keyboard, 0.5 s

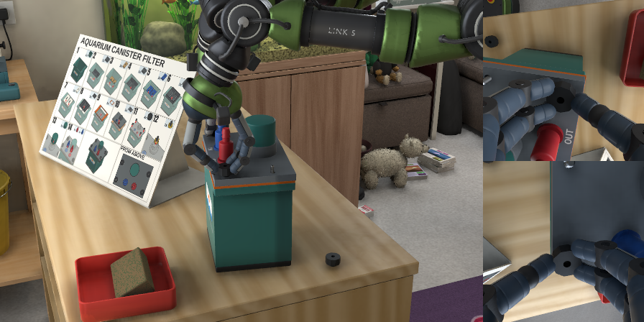R -59 465 1217, -2 99 -15, 27 -13 -95, 13, tips 0 -15 143, 12 15 145, -12 15 145. L -37 463 1043, 12 99 7, -98 13 -15, 13, tips 0 15 143, 12 -16 146, -12 -13 145. Base. Camera 672, -1 40 92, 100 2 0

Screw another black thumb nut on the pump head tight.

R> d2 f3 w1 e1 l1 x13 L> a1 r2 e1 x13 thumb 0 2 2 index 0 -1 1 middle 0 -1 1
